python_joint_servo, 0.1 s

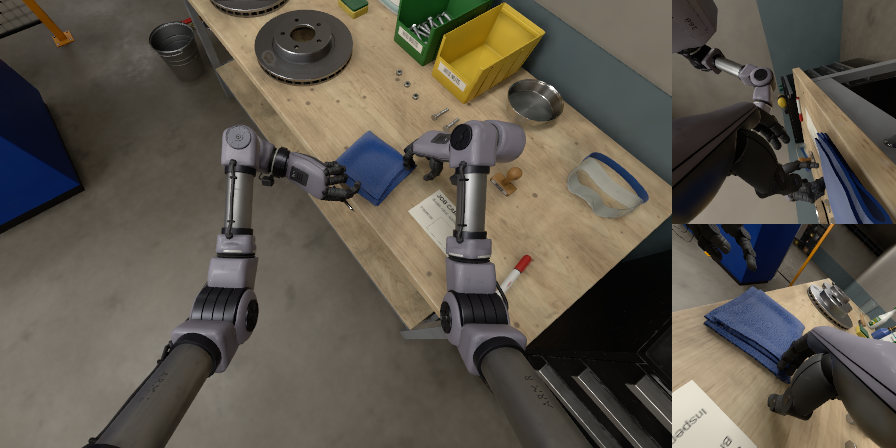R joints 33 2 83 29 -89 -42, 615 -207 28, 0 0 -100, 67 74 0, 36, tips 15 21 124, 23 72 126, 5 72 125, -11 40 66, -27 38 59. L joints 34 -6 74 78 -104 -142, 557 -24 86, 38 -84 -38, 86 47 -18, 46, tips 15 -16 125, 23 -77 125, 5 -77 125, -11 -40 66, -27 -38 59. Torso joints 492. Base. Camera 216 0 679, 36 0 -93, 0 -100 0
right.servo_j([0.573, 0.039, 1.446, 0.503, -1.553, -0.739])
right.gripper.move(0.036)
right.move_thumb(0.015, 0.021, 0.124)
right.move_index(0.023, 0.072, 0.126)
right.move_middle(0.005, 0.072, 0.125)
right.move_ring(-0.011, 0.040, 0.066)
right.move_little(-0.027, 0.038, 0.059)
left.servo_j([0.594, -0.098, 1.288, 1.356, -1.814, -2.472])
left.gripper.move(0.046)
left.move_thumb(0.015, -0.016, 0.125)
left.move_index(0.023, -0.077, 0.125)
left.move_middle(0.005, -0.077, 0.125)
left.move_ring(-0.011, -0.040, 0.066)
left.move_little(-0.027, -0.038, 0.059)
torso.move(0.492)
base.move(0.000, 0.000, 0.000)

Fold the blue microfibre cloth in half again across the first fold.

right.servo_j([0.566, 0.048, 1.471, 0.528, -1.551, -0.732])
right.gripper.move(0.037)
right.move_index(0.022, 0.073, 0.126)
right.move_middle(0.005, 0.073, 0.125)
left.servo_j([0.592, -0.089, 1.304, 1.377, -1.803, -2.438])
left.move_thumb(0.015, -0.016, 0.124)
left.move_index(0.023, -0.078, 0.126)
